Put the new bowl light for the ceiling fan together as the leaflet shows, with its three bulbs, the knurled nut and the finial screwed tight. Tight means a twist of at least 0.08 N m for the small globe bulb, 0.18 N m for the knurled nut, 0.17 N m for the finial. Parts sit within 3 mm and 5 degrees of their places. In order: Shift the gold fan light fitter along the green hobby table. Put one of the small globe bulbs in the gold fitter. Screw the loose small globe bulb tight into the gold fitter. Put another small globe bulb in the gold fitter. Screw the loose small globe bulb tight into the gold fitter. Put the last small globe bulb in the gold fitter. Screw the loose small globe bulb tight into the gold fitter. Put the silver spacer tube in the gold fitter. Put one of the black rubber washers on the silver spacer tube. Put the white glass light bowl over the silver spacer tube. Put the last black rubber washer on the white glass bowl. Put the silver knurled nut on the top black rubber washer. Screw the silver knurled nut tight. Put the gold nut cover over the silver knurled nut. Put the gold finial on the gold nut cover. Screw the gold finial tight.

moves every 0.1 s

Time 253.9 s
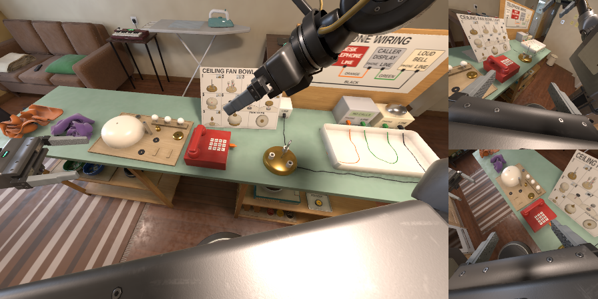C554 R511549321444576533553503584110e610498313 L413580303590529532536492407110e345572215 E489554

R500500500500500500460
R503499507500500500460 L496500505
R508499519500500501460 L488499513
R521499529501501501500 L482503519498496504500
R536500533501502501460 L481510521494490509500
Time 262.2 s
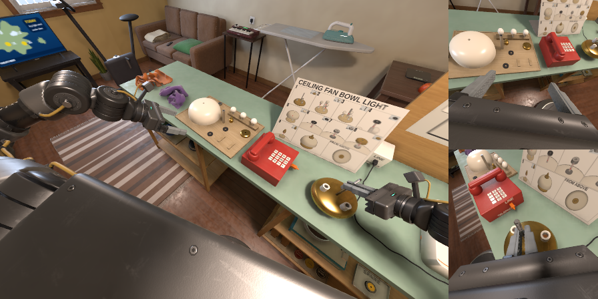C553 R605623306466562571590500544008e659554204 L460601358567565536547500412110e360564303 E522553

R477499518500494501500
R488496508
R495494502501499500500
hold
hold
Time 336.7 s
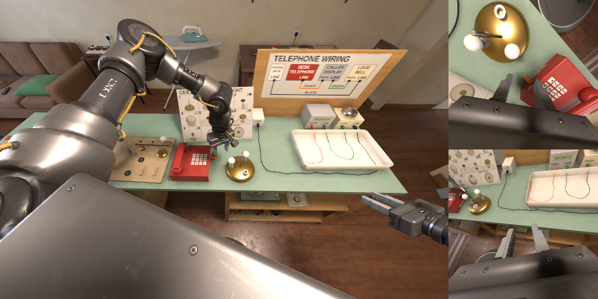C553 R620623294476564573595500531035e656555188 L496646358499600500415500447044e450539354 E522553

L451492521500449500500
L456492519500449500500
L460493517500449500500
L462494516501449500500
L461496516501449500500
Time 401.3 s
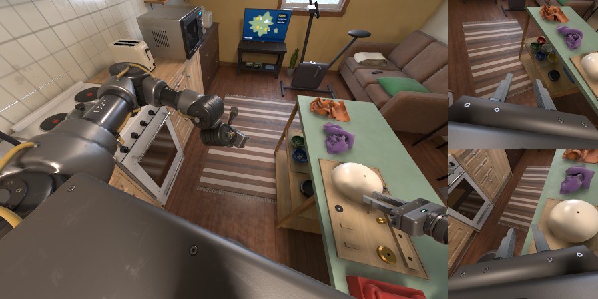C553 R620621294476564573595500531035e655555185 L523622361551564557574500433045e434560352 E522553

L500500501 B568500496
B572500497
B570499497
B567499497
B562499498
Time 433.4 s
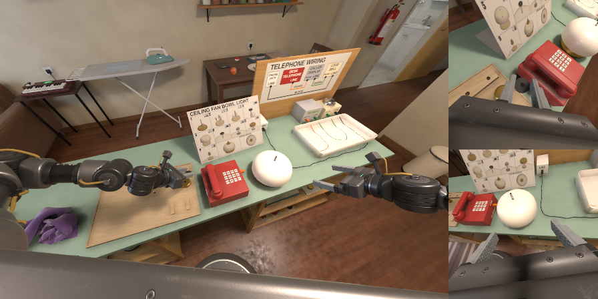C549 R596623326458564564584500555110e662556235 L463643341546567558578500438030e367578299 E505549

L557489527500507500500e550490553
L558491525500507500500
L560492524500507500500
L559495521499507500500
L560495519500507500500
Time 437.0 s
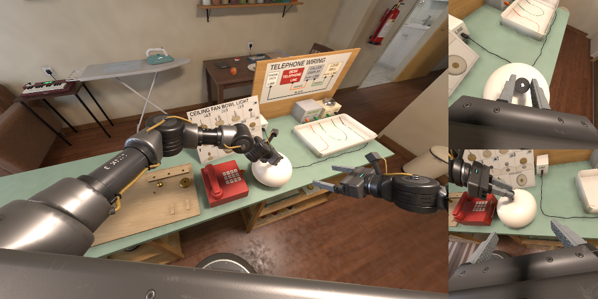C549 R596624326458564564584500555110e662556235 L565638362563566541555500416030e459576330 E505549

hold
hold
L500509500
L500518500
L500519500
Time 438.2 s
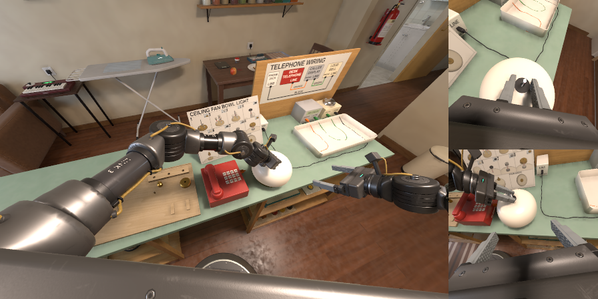C549 R596624326458564564584500555110e662556235 L565645362563566541555500416030e460581329 E505549

hold
hold
hold
hold
hold
L492489496500499500497
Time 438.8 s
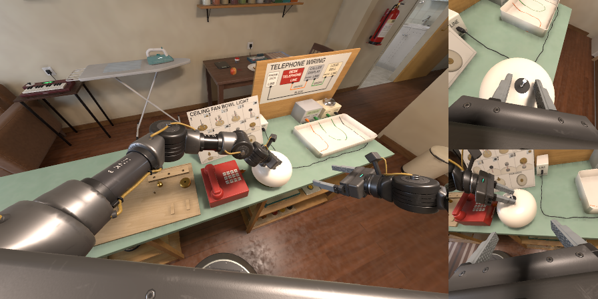C549 R596624326458564564584500555110e662556235 L565645362563566541555500416045e460581329 E505549

L482480491
L464480486497498500500
L448489483494496500497
L438495482492494500500
L435499482491493500500e444495503
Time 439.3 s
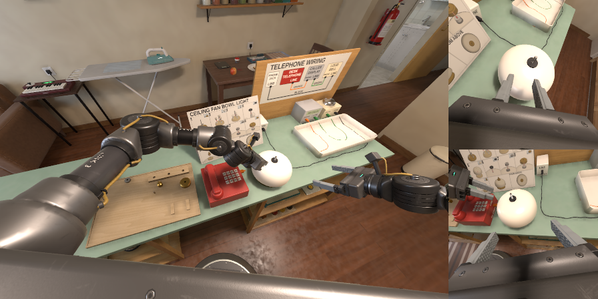C549 R596624326458564564584500555110e662556235 L543638354560569540561494421039e441577333 E505549

L436500482490492500500
L436501481489491500500
L437501482489491501500
L434503482488490501500
L435503482488490501500e450488488
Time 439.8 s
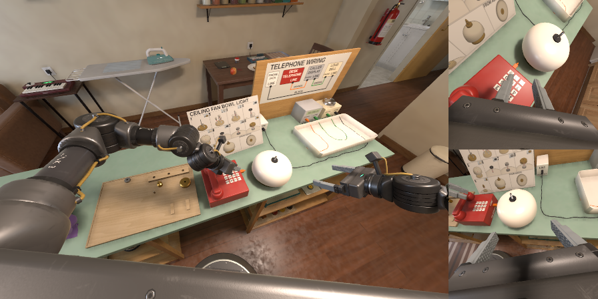C549 R596623326458564564584500555110e662556235 L514638346554576536571482432039e414574330 E505549

L434503482487488502500
L434502482487487502500
L435503481487487502500
L435504482488487502500
L435504482488486502500
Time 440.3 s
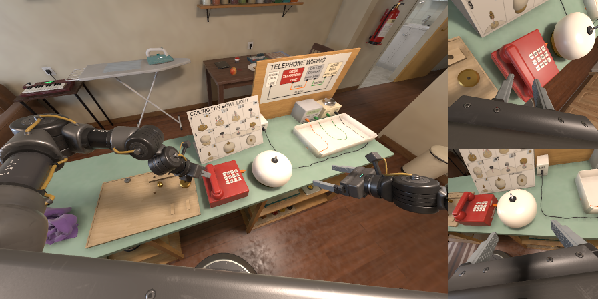C549 R596624326458564564584500555110e662556235 L478640336544585530585471457039e389569321 E505549

L434504482487485503500e453484470
L434503482487485503500
L436504482488485503500
R500500500 L435504481489484504500
L435504481489484504500
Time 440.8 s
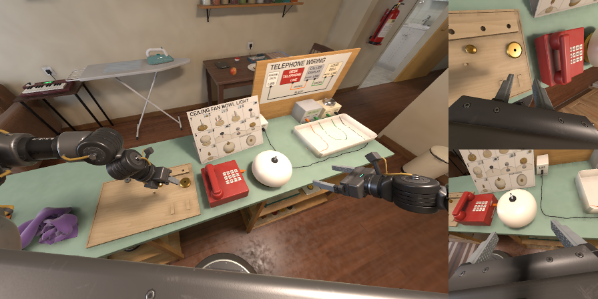C549 R596624326458564564584500555110e662556235 L445642327533592522594470487039e366563302 E505549

L435504482489484504500
L434505482490484504500
L435505482491484504500
L435505481491484505500
L435504482491484505500
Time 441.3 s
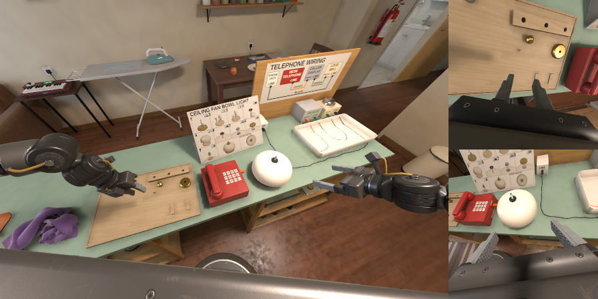C549 R596624326458564564584500555110e662556235 L412644317521597514595476519039e350559278 E505549

L436504483492485505500
L436505483493485505500
L436506482494485505500
L435506482494485505500
L436506482495487506500
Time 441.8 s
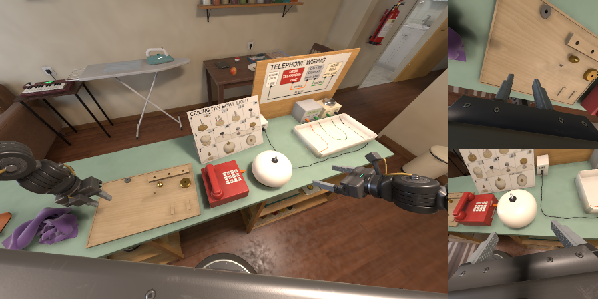C549 R596624326458564564584500555110e662556235 L380647309511599507588487546039e344556257 E505549

L436506482495488506500
L437507483496488505500e497498477
Re500501499 L437508483496489504500e498501480
L439509483497490504500
L444510485498492504500
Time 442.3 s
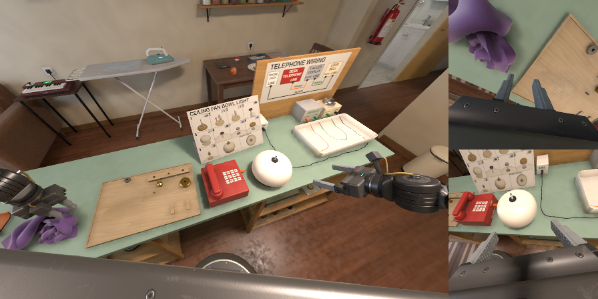C549 R596623326458564564584500555110e662556235 L348650300503600502578497562039e343554245 E505549

L457512488498494504500
L472511493
L487507498
L496502500500499501500
L500500500
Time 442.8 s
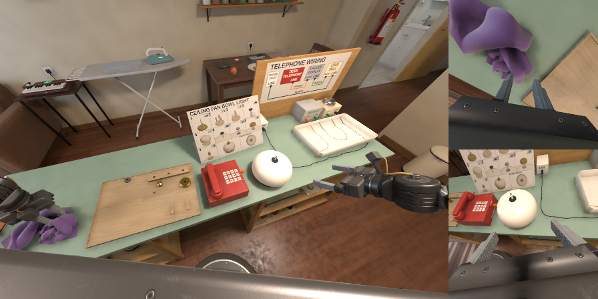C549 R596623326458564564584500555110e662556235 L338654297500600500575500566039e343554245 E505549

L501500500
hold
L500500500 B500500495
B500500483
B500500466
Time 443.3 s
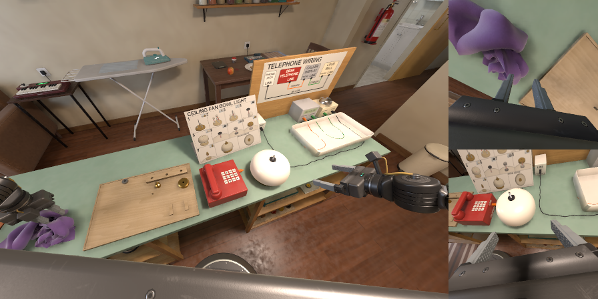C549 R596623326458565564584500555110e662556237 L338654297500600500575500566039e343554242 E505549

R502500499 L502499502 B500500449
L502499502 B500500438
R502500499 L502499502500501500500 B500500431
B500500432
B500500434
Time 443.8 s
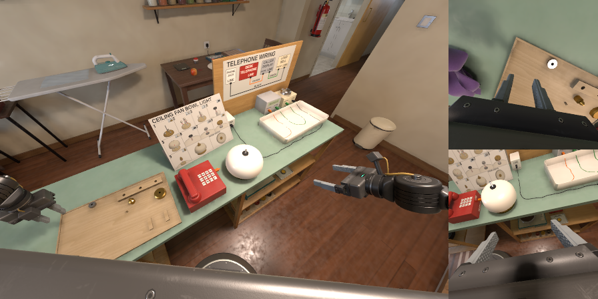C549 R596623326458564564584500555110e661556238 L338654298500600500576500565039e342554241 E505549

B500500446
L499500499 B500500461
B500500478
R499500501 L498501498
R498500501 L498501498
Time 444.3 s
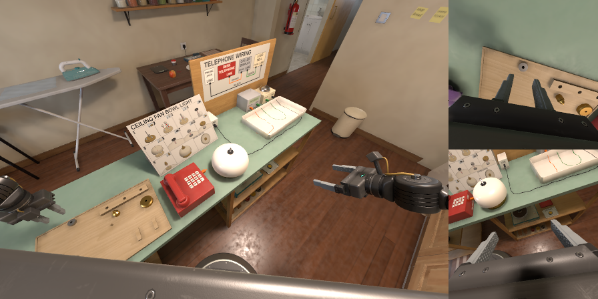C549 R596623326458564564584500555110e662556235 L338654297500600500576500565039e342554245 E505549

hold
hold
hold
L501508500
L500516500
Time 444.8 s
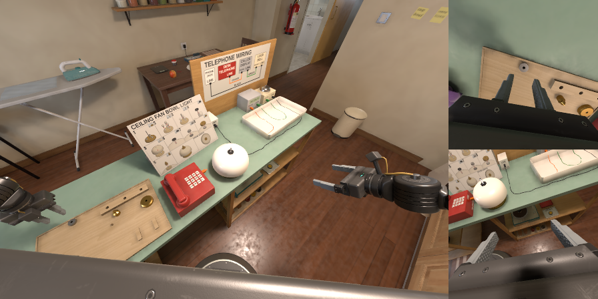C549 R596623326458564564584500555110e662556235 L338656297500600500576500565039e343554245 E505549

L500519499
L500516500
L500510500
hold
hold
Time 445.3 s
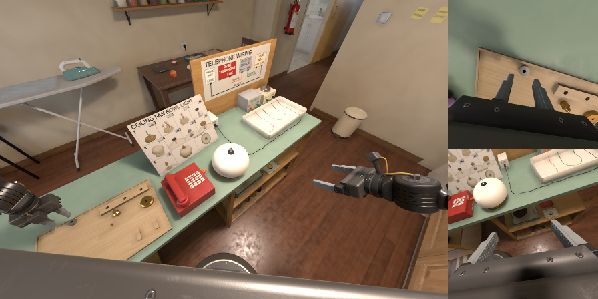C549 R596623326458564564584500555110e662556235 L338661297500600500576500565039e343556248 E505549

hold
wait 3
L501500500
hold
hold
hold
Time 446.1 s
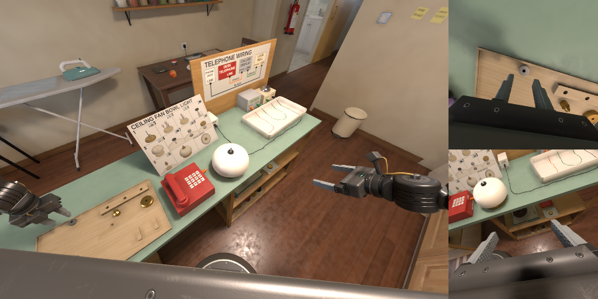C549 R596623326458564564584500555110e662556235 L338661297500600500576500565039e343556248 E505549

L500511501500503500500
L500523502500507500500
L501529502500507500500
L500527502500504500496
L500521500500502500500
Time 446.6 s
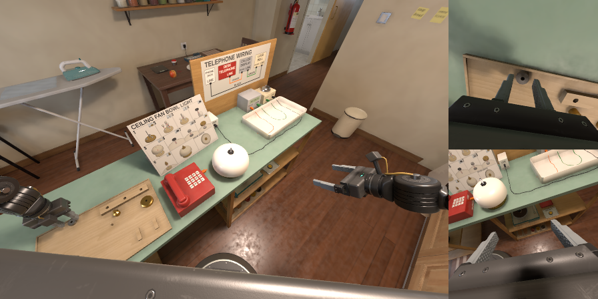C549 R596623326458564564584500555110e662556235 L338672298500600500580500559039e344558254 E505549

L500515499
L500507499501500500496
hold
L500500500500500500496
hold
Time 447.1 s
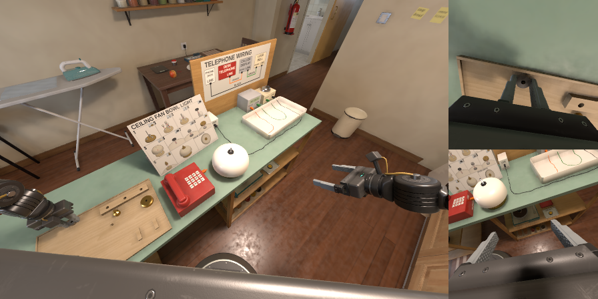C549 R596623326458564564584500555110e662556235 L338676298500600500581500559027e344560257 E505549

L500500500500500500496
hold
L500500500500500500496
L503494501500499500500
L507483503500497500500
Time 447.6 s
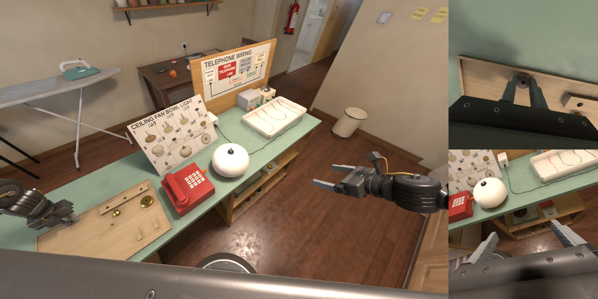C549 R596623326458564564584500555110e662556235 L338675298500600500581500559025e344560256 E505549

L518473508500493500500
L533470515500489500500
L547471521500484500500
L554474524499481500500
L557477525499478500500
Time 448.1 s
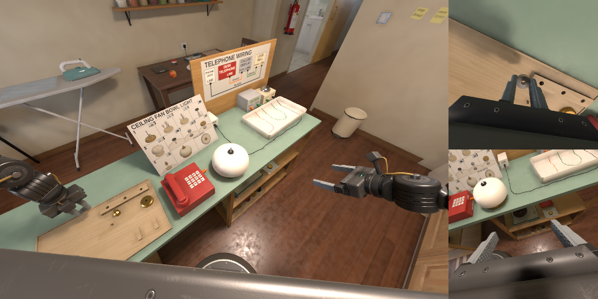C549 R596623326458564564584500555110e662556235 L359660307500600500563500578025e344557256 E505549

L558479526500477500500
L558480526500475500500e510503540
L558481526500473499500e513501544
L560481527500470499500e518501550
L560483525499470499500e522501552
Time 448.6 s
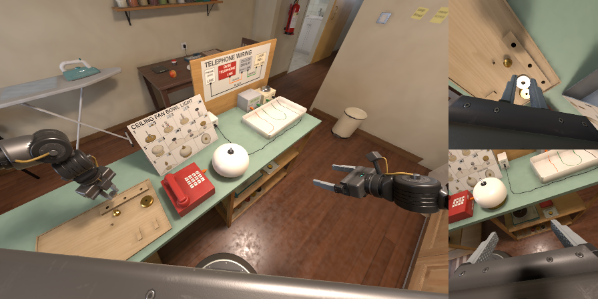C549 R596623326458564564584500555110e662556235 L385651319500600501526499596025e350559276 E505549

L560483526499469500500e527494556
L560484526500468500500e533484559
L560484526500467500500e538477557
L559484526500467499500e543474553
L559485525500467499500e547478549
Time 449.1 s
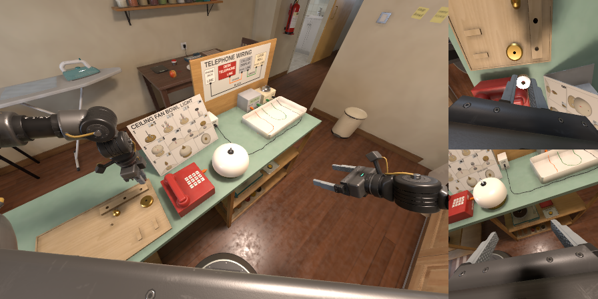C549 R596623326458564564584500555110e662556235 L418642333500600500466500594025e367551304 E505549

L559485526500467500500e549485545
L559486525500467500500e553484541
L560486526500467499500e557482537
L560487526500467499500e555486531
L559488526500468500500e558490527
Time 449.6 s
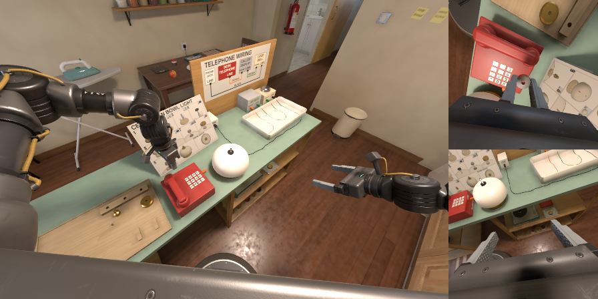C549 R596623326458564564584500555110e662556235 L448635346500600500420500560025e394542324 E505549

L561487526500469500500e560486523
L559487526501471500500e561490519
L560488527501472499500e560496515
L560490526500474499500e559500511
L560491526500475500500
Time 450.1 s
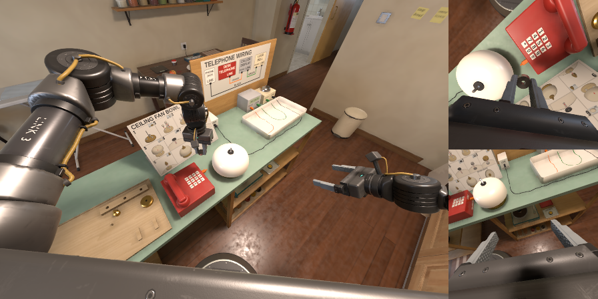C549 R596623326458564564584500555110e662556235 L479629360500600499401500515025e425539334 E505549

L559491526501477500500
L559492526501479500500
L557495525501482500500
L547499520501486500500
L534502515501491500500
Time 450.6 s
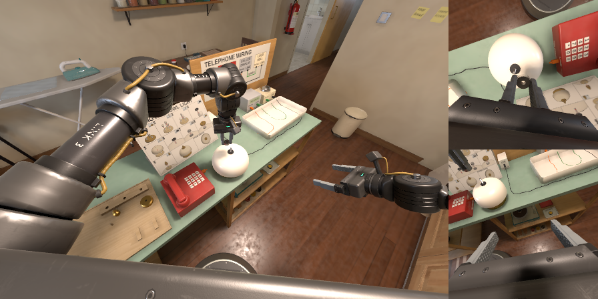C549 R596623326458564564584500555110e662556235 L506627371500600499402500482025e460542332 E505549

L519503510501495500500
L508504505
L501503502501499500500
hold
hold
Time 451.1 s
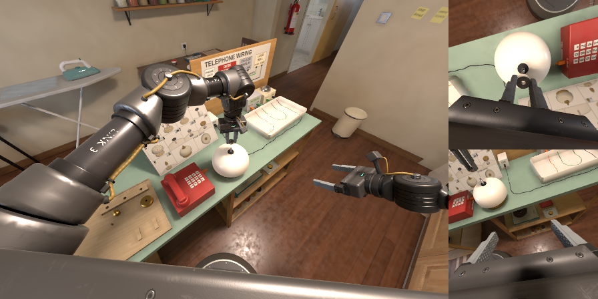C549 R596623326458564564584500555110e662556235 L510628373500600500402500479025e469545330 E505549

hold
hold
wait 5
L500500499
hold
hold
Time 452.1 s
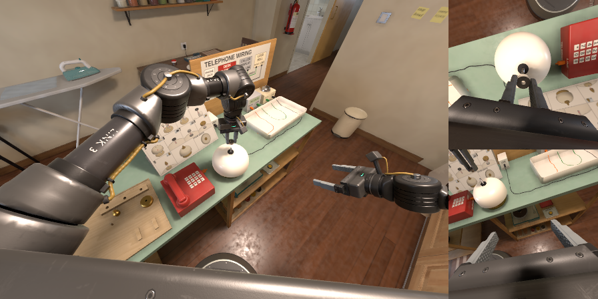C549 R596623326458564564584500555110e662556235 L510628373500600500402500479025e469545330 E505549

hold
L500510500
L500520500
L500524500
L500518501500500500500
L500511500
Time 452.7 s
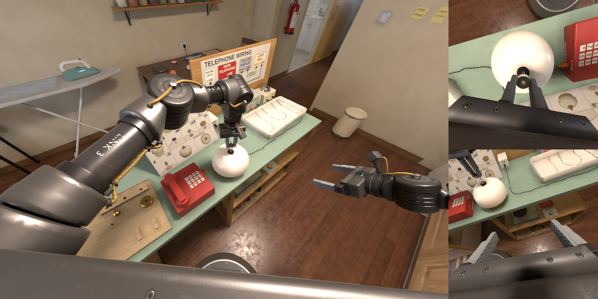C549 R596623326458564564584500555110e662556235 L510636373500600500402500479025e470551330 E505549

L500506499
L500504500
L500504500
L500504500
L500503500
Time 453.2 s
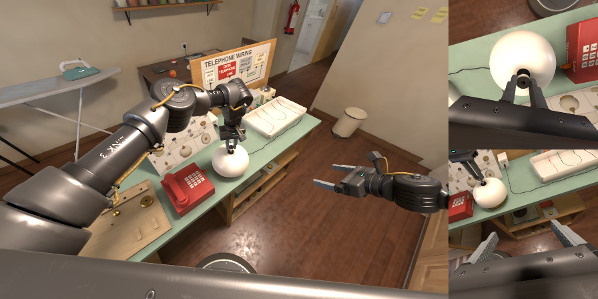C549 R596623326458564564584500555110e662556235 L510639373499600500402500479025e470552330 E505549

L500503499
hold
hold
L500507499
L500513499
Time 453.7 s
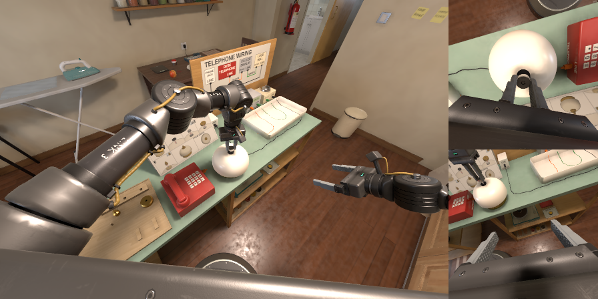C549 R596623326458564564584500555110e662556235 L510640373500600500402500479025e471554330 E505549

L500513499
L500507500499504500500e505501499
L500503500499525500500
L500501499500547500500
L500501499500560500500
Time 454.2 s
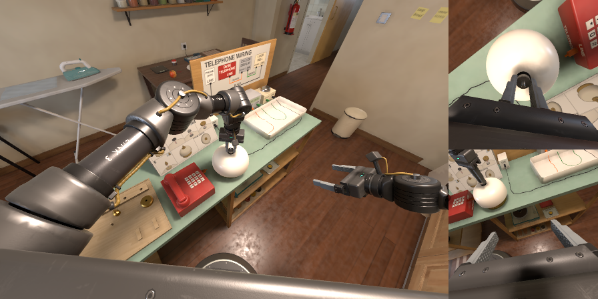C549 R596623326458564564584500555110e662556235 L510644374500600500401500512025e472554330 E505549

L500501499499563500500e501495500
L500501499499565500500
L500501499499564500500e502501499
L500501499500564500500e500501501
L500501499499563500500e502502501
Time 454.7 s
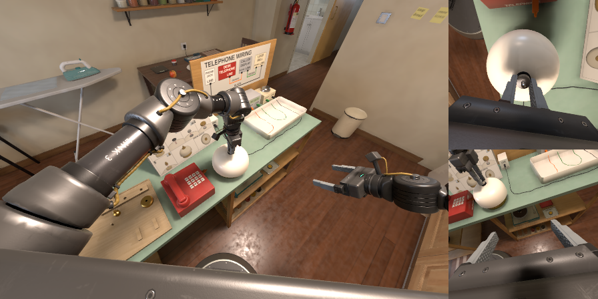C549 R596623326458564564584500555110e662556235 L510644373499600500466500594025e472552329 E505549

L500501499499564500500e501501498
L500501499499563500500e502501501
L500501499499563500500e501501499
L500501499500564500500e499501501
L500501499499563500500e501501499
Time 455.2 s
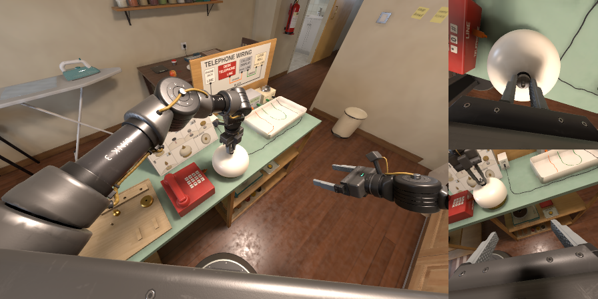C549 R596623326458564564584500555110e662556235 L510644373499600500570501572025e472552329 E505549

L500501499499563500500e501500500
L500501499499563500500e501500499
L500501499499563500500e501501501
L500501499499563500500e501501501
L500501499499563500500e500501499
